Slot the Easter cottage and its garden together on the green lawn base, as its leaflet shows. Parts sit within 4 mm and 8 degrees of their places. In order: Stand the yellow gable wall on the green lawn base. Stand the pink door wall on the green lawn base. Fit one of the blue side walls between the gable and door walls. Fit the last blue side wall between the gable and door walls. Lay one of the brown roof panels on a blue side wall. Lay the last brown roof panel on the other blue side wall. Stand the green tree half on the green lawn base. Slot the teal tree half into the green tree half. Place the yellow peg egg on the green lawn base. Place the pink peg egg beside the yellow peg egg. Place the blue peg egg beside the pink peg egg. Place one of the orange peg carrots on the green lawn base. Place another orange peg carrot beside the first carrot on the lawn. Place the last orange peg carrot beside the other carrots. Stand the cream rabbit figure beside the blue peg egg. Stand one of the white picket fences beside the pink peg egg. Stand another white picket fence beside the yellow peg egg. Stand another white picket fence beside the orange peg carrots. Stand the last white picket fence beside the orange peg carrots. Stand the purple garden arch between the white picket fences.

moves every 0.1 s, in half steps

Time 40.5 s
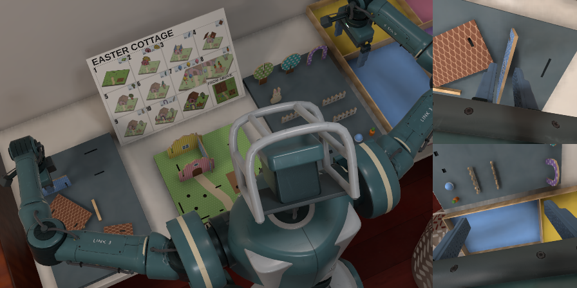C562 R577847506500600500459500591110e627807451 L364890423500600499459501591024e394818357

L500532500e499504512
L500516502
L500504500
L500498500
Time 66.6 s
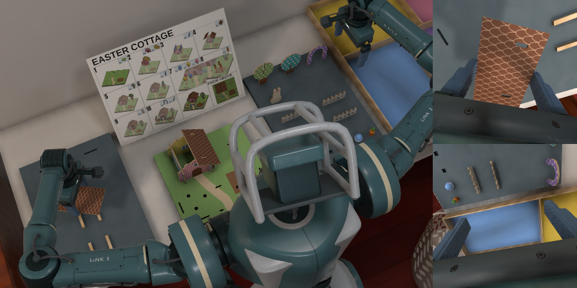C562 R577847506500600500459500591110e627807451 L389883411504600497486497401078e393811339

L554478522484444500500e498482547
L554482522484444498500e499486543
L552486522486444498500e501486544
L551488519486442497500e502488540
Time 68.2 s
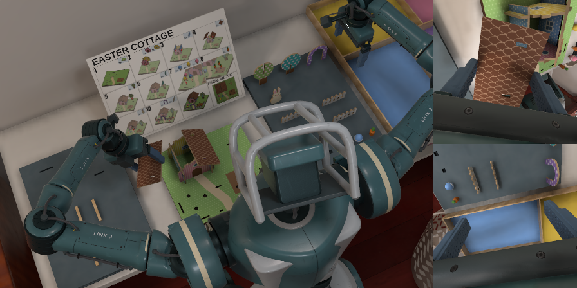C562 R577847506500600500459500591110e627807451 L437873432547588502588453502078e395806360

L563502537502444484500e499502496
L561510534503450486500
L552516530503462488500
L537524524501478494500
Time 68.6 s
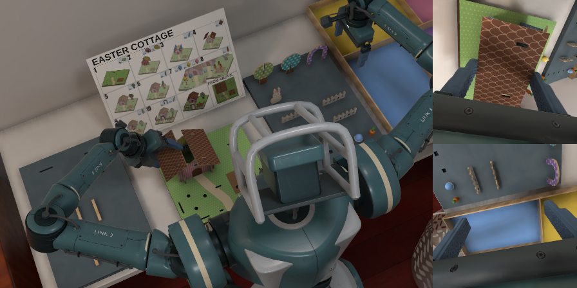C562 R577847505500600500459500591110e627807451 L450875439552583521576444532078e395807361

L525526517
L513516507
hold
L500500500
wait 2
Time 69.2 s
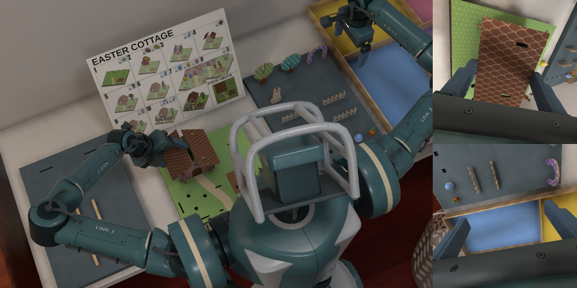C562 R577847506500600500459500591110e627807451 L454879441551583524575444535078e395807365

L506504501502500500500
L509508504
L509510504
L507508504
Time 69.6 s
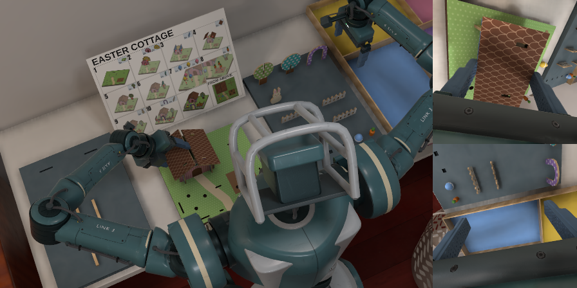C562 R577847506500600500459500591110e627807451 L455880442551582524575443534078e396808366

L504506501
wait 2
L502502500
L500500500500500500500
L500500498
L501502496
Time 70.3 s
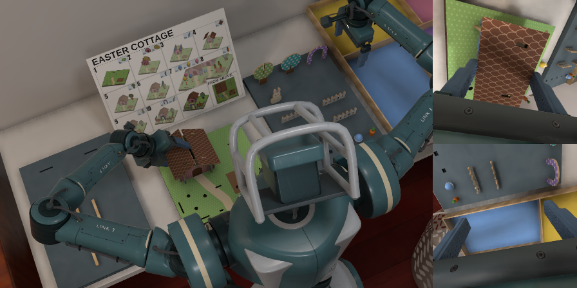C562 R577848506500600500459500591110e627807451 L455880442551582525575443534078e396808366

L502504499
L502508500
hold
hold
L498504500
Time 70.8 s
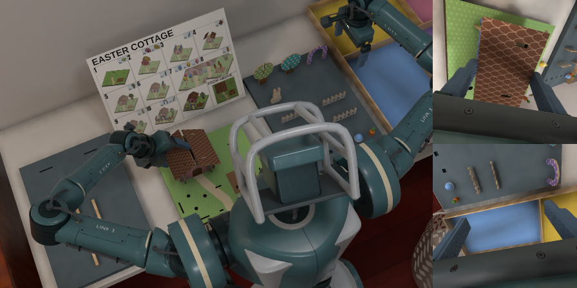C562 R577847505500600500459500591110e627807451 L455880442552582525575443534078e396808366

L494502499
hold
hold
L498498500
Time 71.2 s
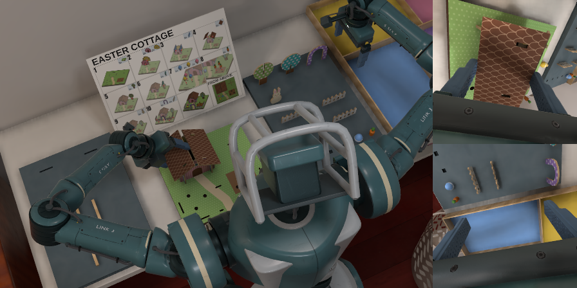C562 R577847506500600500459500591110e627807451 L455881442551582524575443534078e395808366

hold
L500500500
L504502501
L506506501
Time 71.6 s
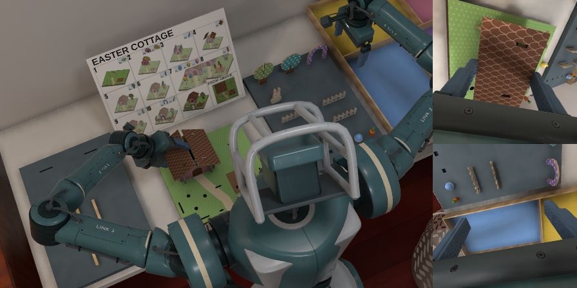C562 R577847506500600500459500591110e627807451 L455881442551582525575443534078e395808366

L504506501
L504508501
hold
L504510501
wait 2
L502504499
L500498498
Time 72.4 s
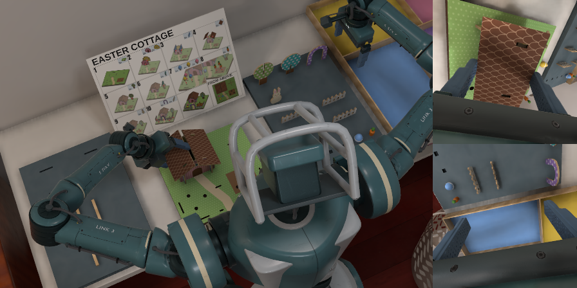C562 R577848506500600500459500591110e627807451 L455881441551582525575443534078e395808366

L500498498
hold
hold
hold
L500502500
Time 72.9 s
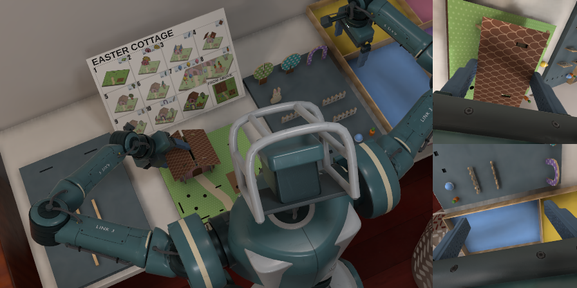C562 R577847506500600500459500591110e627807451 L455880441551582524575443534078e395808365

L502506500
L504508501
L504506501
L502506500
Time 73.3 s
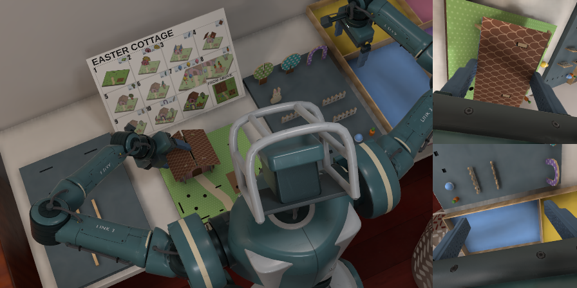C562 R577847506500600500459500591110e627807451 L456881441551582525575443534078e396809366

hold
hold
L504506501
L506508501
L504506501
